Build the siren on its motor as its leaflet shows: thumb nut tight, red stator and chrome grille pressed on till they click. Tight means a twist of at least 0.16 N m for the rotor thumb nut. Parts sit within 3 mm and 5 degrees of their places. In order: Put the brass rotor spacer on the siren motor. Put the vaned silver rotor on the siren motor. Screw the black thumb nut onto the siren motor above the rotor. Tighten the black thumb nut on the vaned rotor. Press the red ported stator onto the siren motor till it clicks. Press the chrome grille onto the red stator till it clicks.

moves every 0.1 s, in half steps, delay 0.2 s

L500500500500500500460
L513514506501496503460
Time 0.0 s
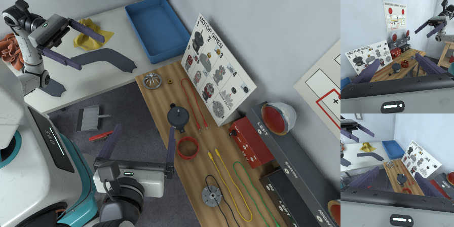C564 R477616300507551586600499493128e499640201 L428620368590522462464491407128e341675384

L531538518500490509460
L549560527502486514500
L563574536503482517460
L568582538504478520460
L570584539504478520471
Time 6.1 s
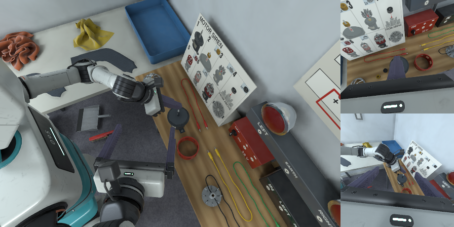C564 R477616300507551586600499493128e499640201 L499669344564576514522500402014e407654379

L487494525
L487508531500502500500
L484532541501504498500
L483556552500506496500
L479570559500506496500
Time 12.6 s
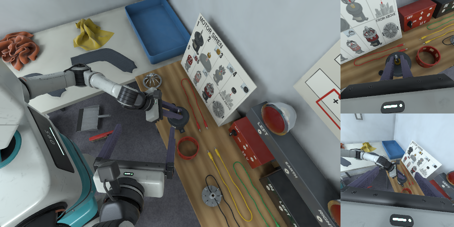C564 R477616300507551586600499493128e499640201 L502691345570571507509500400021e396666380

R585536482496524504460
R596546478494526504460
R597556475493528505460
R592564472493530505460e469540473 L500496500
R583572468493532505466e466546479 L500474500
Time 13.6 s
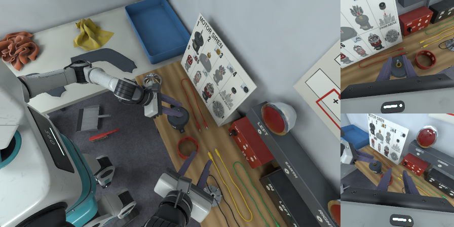C564 R519650284545564562579504439040e483657187 L502676346570571507509500400036e400660381

R539598453490540506500 L504476522
R537598453492538507500 L504482531
R534598454492534507500 L506494555
R534596454490534506500 L510506579
R531588460491532504500 L512518593
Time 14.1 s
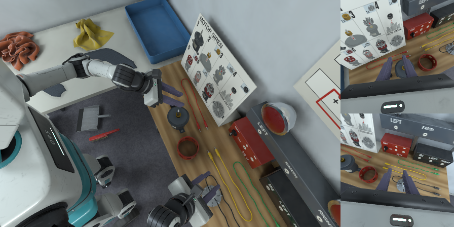C564 R530677271559572538551503414040e472666183 L504670354570571507509500400036e399656385

R525578468494528504500 L514524594
R514566480496516503500 L512524593
R507554490 L512524589
R503532495 L508520573
L505514552
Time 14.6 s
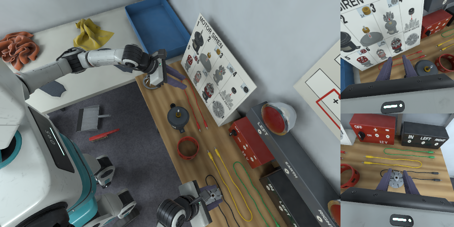C564 R535697264562575522534500406040e466672183 L507676380570571506509500400036e392655390

R500500500 L502506528
hold
hold
L500500500
R500500500500502500500
R500504500500508500500
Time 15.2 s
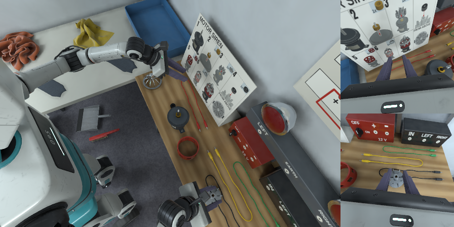C564 R535698264562575522534500406040e465672183 L508677387570571507509500400036e391654391

R500506500500512500500
R502506501500514500500
R500508500500512500500
R500518500
R500530500
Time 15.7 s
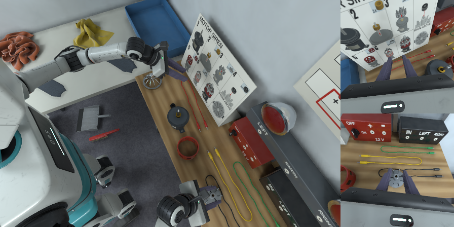C564 R536700264564575517525500403040e466675187 L508678387570571507509500400036e391654391

R500530500
R498524499
R500512500
hold
hold
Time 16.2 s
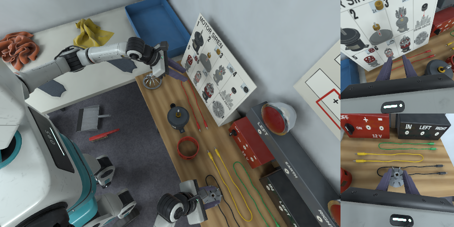C564 R535706264564575516524500403040e463677187 L508678387570571507509500400036e391654391

R500500500
R500500500500500500460
hold
hold
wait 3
R500498500
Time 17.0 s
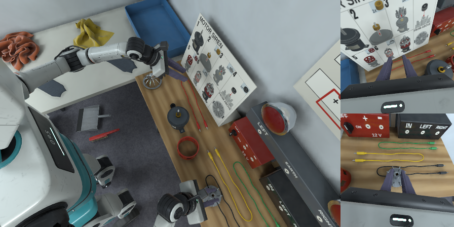C564 R535706264564575516524500403021e463677187 L508678387570571507509500400036e391654391

R500482500
R500464500
R500460500
R500464500
R500478500
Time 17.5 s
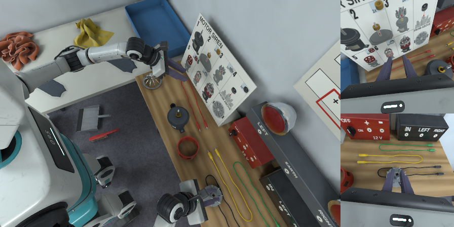C564 R535700264564575516524500403021e466676187 L508678387570571507509500400036e391654391

R500492500
hold
hold
R497472510e525486508
R491446522500498500500e550468512
R482442545500482500500e548468515
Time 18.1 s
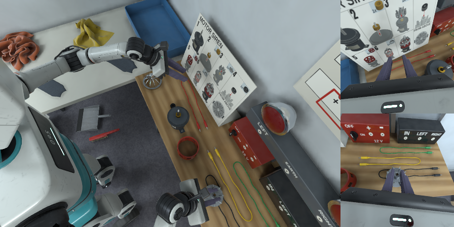C564 R535697264564575516524500403021e469674188 L508678387570571507509500400036e391654391

R474450565500466500500e538482523
R468450582500460500500e538492539
R463448593502458501500
R461446597502458501500
R460446598502456501500
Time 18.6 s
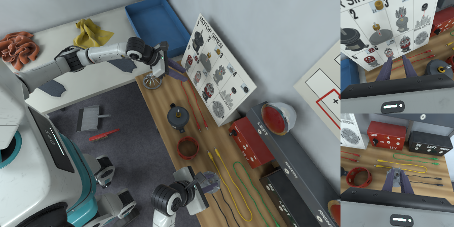C564 R529682280559575530547499411021e482669197 L508677387570571507509500400036e391654391

R457450599502448501500
R454456600502440501500
R454462602502444501500
R454470602502452501500
R454482605503458499500e513498585
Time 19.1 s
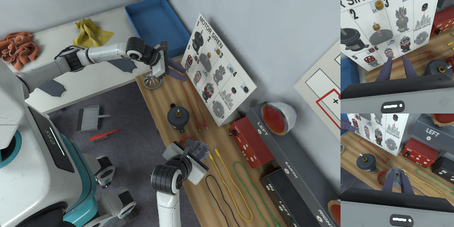C564 R517669308537576554582500443021e493665216 L508678387570571507509500400036e391654391

R454492605503464499500
R454502602502468501500
R456508597500470500500
R464512581503476499500
R473512558503482499500
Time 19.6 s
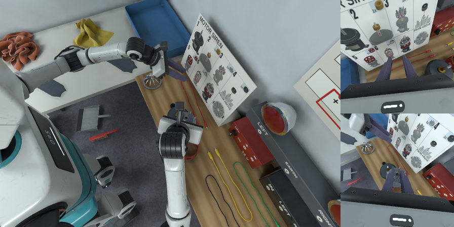C564 R505666336515576564597500477021e495664239 L508678387570571507509500400036e391654391

R486508529502490501500
hold
R501502498500500500500
hold
R502502501
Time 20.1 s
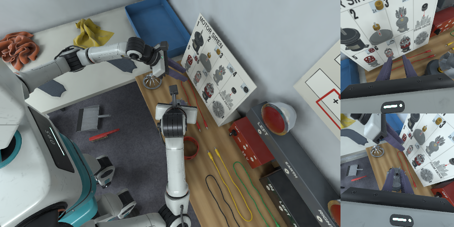C564 R500668347508575566599500488021e495664244 L508678387570571507509500400036e391654391

R503512499
R501526498
R501532498
R500532500
R500536500e486522488
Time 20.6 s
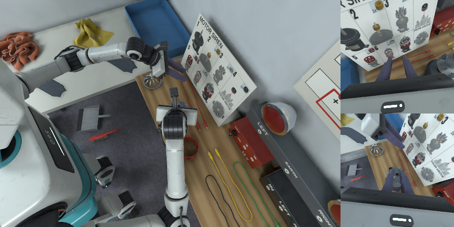C564 R501673347508575565599500488021e493666242 L508678387570571507509500400036e391654391

R501540498
R500538500
R500530500
R501516498
hold
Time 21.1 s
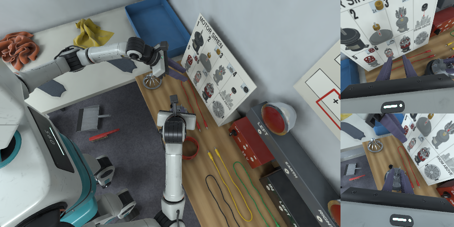C564 R500683347508575565599500488021e490671239 L508678387570571507509500400036e391654391

R501502498500500500500
hold
R500502500500500500515 L501502498497498501506
L496510494494488508500
L489518486488476514500
L485528477482462522500
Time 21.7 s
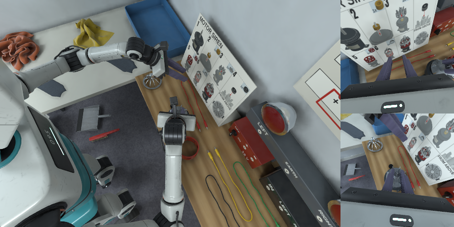C564 R500683347508575566599500488021e490671238 L508678387569572507511499401036e392654390

L479536470479452530500
L478538469475448532500
R501496498 L476538468475446532500
R501478480 L476536468475446532500
R503464463500502500500 L477534466474448534500
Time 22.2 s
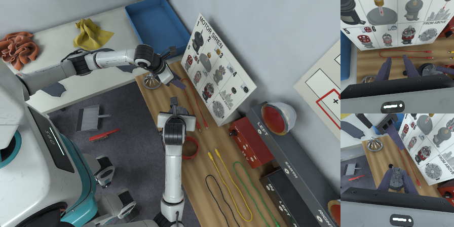C564 R501683346508575566599500488036e490671238 L503687379544589514551488415042e405652382

R509470464500506500500 L476536463474448534500
R517482470500512500500 L475538461477448533500
R527492469500514500500 L479536465479454528500
R537496462501518498500 L484532474482462522500
R549498451503530499500 L488538483489478513500
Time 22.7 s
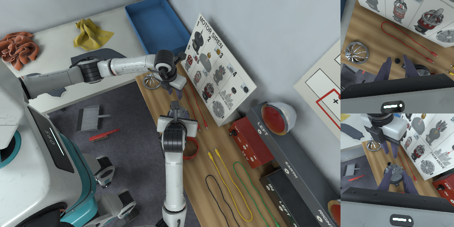C564 R503677338512575565598500482036e492669231 L496697370508600505588495453042e418648369

R562502439503544499500e489510459 L495540488
R571504428504550497500e488510456 L498528495
R576504419504552497500e488506452
R580504415503552499500e488502456
R578504416501550498500
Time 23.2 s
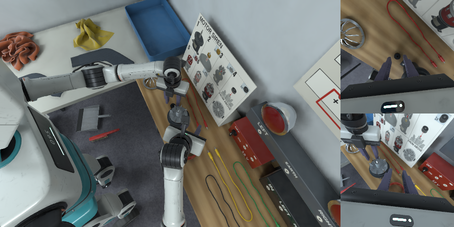C564 R519677322536572559586500448036e489671219 L494706366500600499594500466042e420649366

R564504429501542498500
R546502447501532498500
R525502472501518498500
R509500491
hold
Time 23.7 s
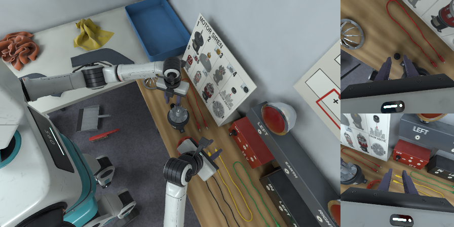C564 R536678303556571543560500420036e487671212 L494705366500600500594500466042e420649366

hold
L499520502502500501500
L499538502
L500540500
L501530498
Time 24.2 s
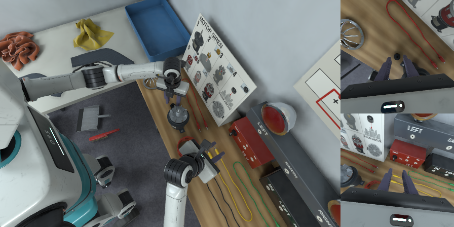C564 R536678302557571542559500419036e487671212 L494708366500600500594500466042e419650365

L500518500
hold
hold
hold
L500500500500500500460
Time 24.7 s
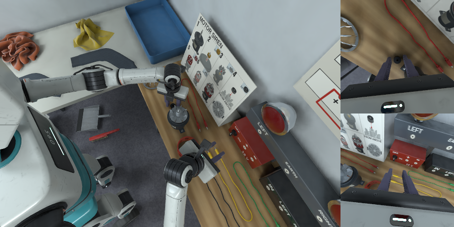C564 R536678303557571542559500419036e487671212 L494714366500600500594500466042e419652364

L500500500500500500460
L500500500500500500460
hold
hold
L500500500500500500475
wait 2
L500482500
L500454500
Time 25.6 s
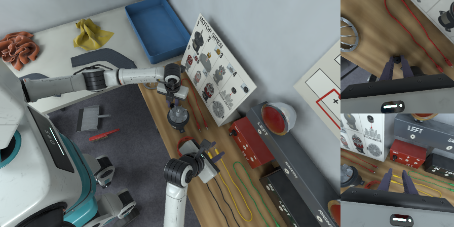C564 R536678303557571542559500419036e487671212 L494714366500600500594500466025e419652364

L500426500
L501404498
L501400494499490502500
L503412486499472502500e513450502
L504432482500460500500e513454502
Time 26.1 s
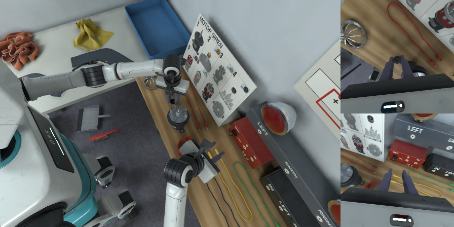C564 R536678303557571542559500419036e487671212 L494696366500600500594500466025e421643367

L506452483500460500500e511464496
L503470486499468502500e508478493
L503482490499478502500e503486495
L504484488500476500500e500484500
L506478483500464500500e504474497
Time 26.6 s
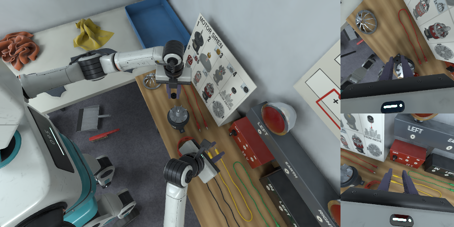C564 R536678302557571542559500419036e488671212 L495681362499600500600501498025e424635366

L509474473500452500500e506470492
L512476463500444500500e509470487
L512482454500440500500e513470482
L514492449498438499500e513482478
L515498452498444499500
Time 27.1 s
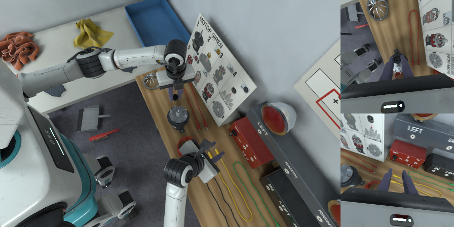C564 R536678302557571542559500419036e487671212 L497676355499600500592500539025e426627363

L511502461500456500500
L506500474500472500500
hold
hold
hold
